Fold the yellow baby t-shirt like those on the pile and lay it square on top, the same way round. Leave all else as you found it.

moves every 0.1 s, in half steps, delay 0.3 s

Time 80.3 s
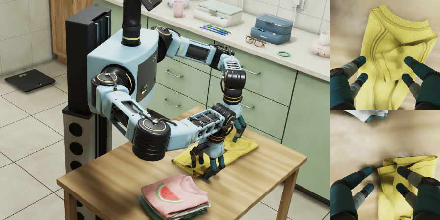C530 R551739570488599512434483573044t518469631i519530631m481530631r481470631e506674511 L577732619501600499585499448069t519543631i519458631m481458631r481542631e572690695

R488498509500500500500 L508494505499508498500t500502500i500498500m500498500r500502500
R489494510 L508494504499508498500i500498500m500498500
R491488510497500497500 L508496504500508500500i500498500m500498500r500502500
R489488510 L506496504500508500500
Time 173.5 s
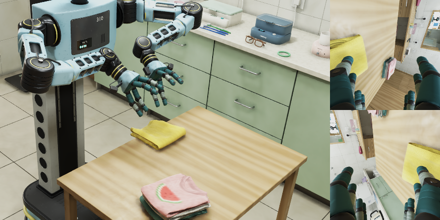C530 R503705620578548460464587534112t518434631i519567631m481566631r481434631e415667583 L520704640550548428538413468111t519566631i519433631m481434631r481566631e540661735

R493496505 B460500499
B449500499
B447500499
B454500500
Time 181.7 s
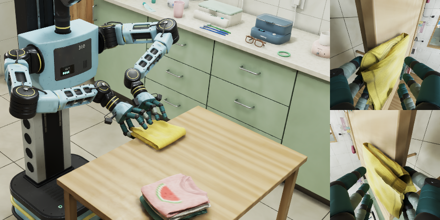C530 R498741628579547462465587534061t518460631i519537631m481537631r481462631e396703602 L510739644549548427538413469070t519542631i519455631m481455631r481542631e517684745

R497494503t500506499i500491499m500491499r500509499 L495492504t500496500i500505500m500505500r500495500
R497494503t500513498i500481496m500481496r500519496 L497494503i500505500m500505500
Rt500500501i500501500m500501500r500499500 Li500505500m500505500
Rt500496501 Lt500496499i500506499m500506499r500494499
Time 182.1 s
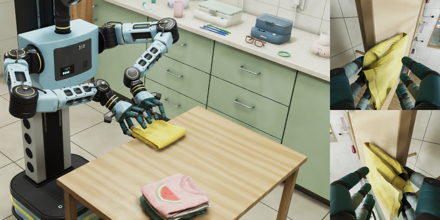C530 R497740628579547462465587534053t518465631i519534631m481534631r481466631e396702602 L509739644549548427538413469059t519536631i519461631m481460631r481537631e517683745

Rt500494501 Lt500499500i500502500m500502500r500499500
hold
hold
hold
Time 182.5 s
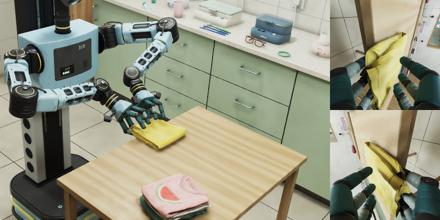C530 R497740628579547462465587534047t518467631i519531631m481531631r481469631e396702602 L509738644549548427538413469050t519533631i519467631m481466631r481532631e517683745

R494496502 L499496503m500501500
R492494503r500501500 L497494503
R491492503 L498492505500498500500
R492494503t500501500i500499500m500499500 L497492503t500499500i500502500m500502500r500498500e497486497
R492494503 L497492503i500501500m500501500r500499500e497488497
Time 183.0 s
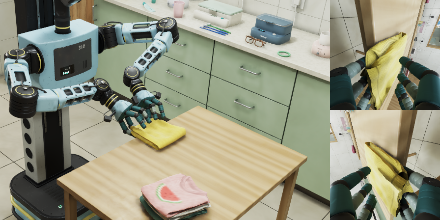C530 R496739628579547462465587534051t518466631i519534631m481534631r481466631e396702601 L509738645549548427538413469051t519534631i519466631m481466631r481533631e517683746

R494496502503500501500 Le497490497
R495498504t500506499i500491499m500491499r500509499 L495496504t500494499i500509499m500509499r500492499
R495500504t500505500i500495500m500495500r500505500 Lt500495500i500505500m500505500r500495500
R495500504t500502500i500498500m500499500r500501500 L494500502t500498500i500502500m500502500r500499500
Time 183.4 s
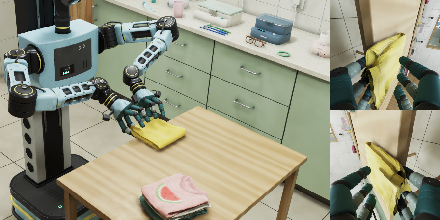C530 R495738629579548462464587535049t518467631i519533631m481533631r481467631e395702601 L509737645549548427538413469049t519533631i519467631m481467631r481532631e517681746

R495502504t500508499i500488498m500488498r500512498 L494502502t500492498i500512497m500512497r500488497
Rt500504500i500496500m500496500r500504500 L494504502t500496500i500504500m500504500r500496500
R497504503t500508499i500488498m500488498r500512498 Lt500493499i500511498m500511498r500489498
R497502503t500503501i500499501m500499501r500501501 L497502503t500498501i500501501m500501501r500499501
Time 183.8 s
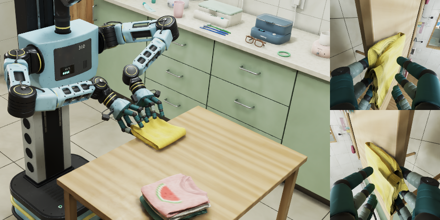C530 R495739629579548462464587535038t518473631i519527630m481527630r481473631e395702601 L508737645549548427538413469038t519527631i519473631m481473631r481527631e517681745

R497502503t500506499i500490498m500491498r500510498 L497502503t500495499i500508498m500508498r500492498
R495502504t500503500i500499501m500499501r500501501 L498502505t500485495i500521492m500521492r500479492
R495502504t500509497i500488496m500488496r500512496 L498502505t500497501i500502501m500502501r500498501
R496504506t500519492i500473487m500473487r500527487 L495504504t500500502i500499503m500499503r500502503
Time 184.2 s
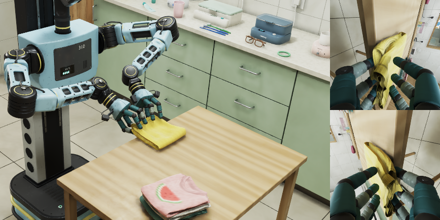C530 R495739629579548462464587535023t518480631i519519630m481519630r481481630e395702601 L508737646549548427538413469024t519521630i519481630m481481630r481519630e517682745

Rt500527485i500461473m500461473r500539473 L495504504t500501503i500496504m500492504r500508504
R498504505t500523487i500468477m500467477r500533477 L495504504t500497501i500501502
R497502503 Lt500496501i500503501
R497502503 Lt500495500i500504500
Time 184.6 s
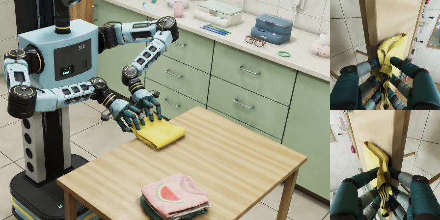C530 R494740630579548462464587535003t518488628i519507627m481509627r481491627e395703601 L507738646549548427538413469014t519516631i519486630m481485631r481515630e517682745

Rr500533476 Lt500494500i500505500
Lt500494500i500505500
Lt500494500i500505500
Lt500493499i500506499
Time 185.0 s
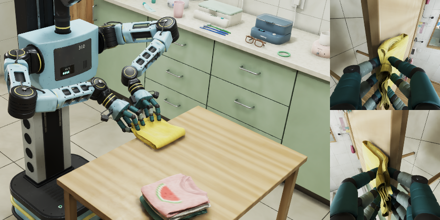C530 R494741630579548462464587535003t518489628i519507627m481508627r481491628e395703601 L507739646549548427538413469005t519511632i519490631m481482631r481518631e517683745

R496500499 L499500503i500505499
Lt500484492i500522489m500520492r500481492
Lt500474484i500537475m500535481r500465481
R498498501 Lt500467476i500545462m500541470r500459470
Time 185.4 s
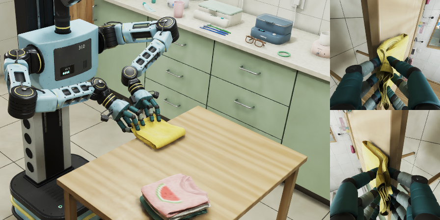C530 R494741630579548462464587535003t518489628i519507627m481508627r481491628e395703601 L507739646549548427538413469003t519508633i519489633m481482631r481518631e517683745

Lm500535474r500465474
Li500544463
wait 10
R502496499 L498494501503502501500
R505492496501502502500 L499490498506502504500
R509486495502502506500 L503486497507502506500
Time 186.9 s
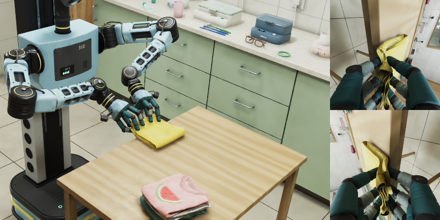C530 R494741630579548462464587535003t518489628i519507627m481508627r481491628e395703601 L507739647549548427538413469001t519508632i519491632m481491628r481508628e517683746

R508484493505500507500 L505482496507500506500
R506480493507500508500 L509480495507500508500
R507476491508500510500 L510478492510500509500
R508472493510500511500 L512476491510500511500
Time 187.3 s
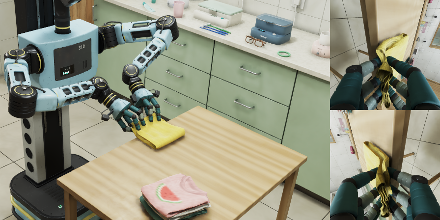C530 R495739629578550462462585536002t518489628i519507627m481508627r481491628e396702601 L508737646547552428541415466001t519508632i519491632m481491628r481508628e517681746

R510468492511500513500 L512472491511500513500
R512464491514500514500 L510466492512500515500
R512462491514500516500 L511464490514500516500
R512460491515500518500i500468477 L510458488515500518500e488466496
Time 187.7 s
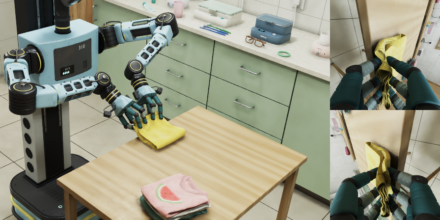C530 R496735628574557465457581541002t518489628i519507627m481508627r481492628e396698601 L510733644544558432546420461001t519508632i519491632m481491629r481508628e516677747

R511458490516500520500m500467476 L512454485517500517500e486466492
R511452490518500519500 L510452486518500519500e487472488
R513448489520500520500 L510450486518500521500e488478485
R512444491520500520500 L510448488519500523500e489482483
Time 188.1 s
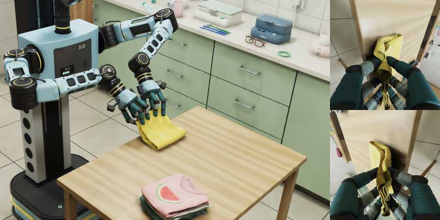C530 R498729626568567470449572548002t518489628i519508627m481509628r481492628e398693602 L512727642537568437553429454001t519508632i519491632m481491629r481508628e514672747

R510444492521500522500 L509446490519500523500m500535473
R509444497519500523500 L508448493519500523500
R506448498519500523500 L506448498519500523500
R504452499519500523500 L503452501519500523500r500467475
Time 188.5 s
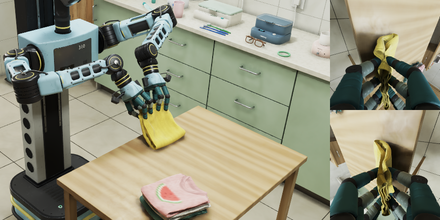C530 R501720625557580480440557556003t518489628i519508628m481509628r481492628e401688604 L514718640527580447563443446000t519507632i519491632m481491629r481507628e512668745

R500458500520500520500 L501454502518500521500t500468478
R496460501520500518500t500523488 L498456501518500521500
R496464501518500519500 L498458501518500519500
R496464501515500518500i500467475 L496462501517500517500
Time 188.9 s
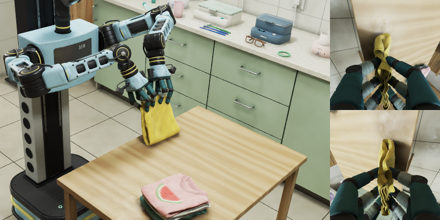C530 R501713625547587489434544561002t518489627i519508628m481509628r481492627e406684608 L515711640517588455569457441000t519507632i519491632m481490629r481507628e511667741

R496466501515500518500t501522487i500466475m500466475r500533476 L496466501514500516500
R496468501512500515500i500466474 L497470503514500514500
R496472501511500513500 L495474504512500515500
R496478501510500511500 L497478503510500511500
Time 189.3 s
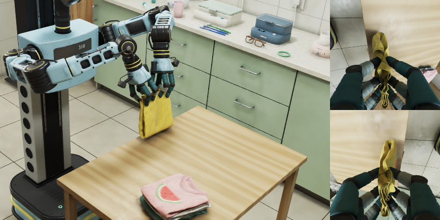C530 R500706625536593499430528565002t518490628i519509628m481509628r481492627e411681611 L515704640506594465573472437000t519507632i519490632m481490629r481507628e508666735

R494482502510500509500 L497482503508500510500
Rt500522487
R497494503 L498494501503500503500
hold
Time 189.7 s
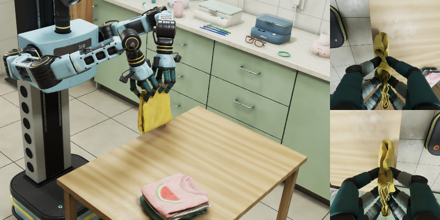C530 R500703625530595505428520567002t518490628i519509628m481509628r481492627e414679614 L514701640499596471574481436000t519507632i519490632m481490629r481507628e507666731

hold
hold
hold
hold
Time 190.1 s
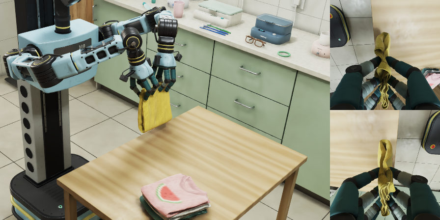C530 R500702625530595506428519567002t518490628i519509628m481509628r481492627e415679615 L514700640498596472574483436000t519507632i519490632m481490629r481507628e506666730

L497498503
hold
hold
hold
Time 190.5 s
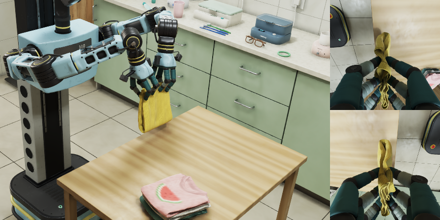C530 R500702625530595505428519567002t518490628i519509628m481509628r481492627e415679615 L514700640498596472574483435000t519507632i519490632m481490629r481507628e506666730

hold
hold
hold
hold
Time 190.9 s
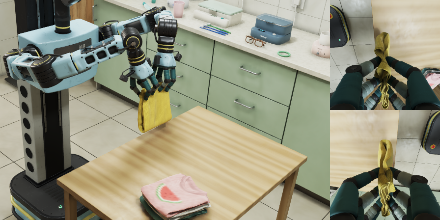C530 R500702625530595505428519567002t518490628i519509628m481509628r481492627e415679615 L514700640498596472574483435000t519507632i519490632m481490629r481507628e506666730

hold
hold
hold
hold
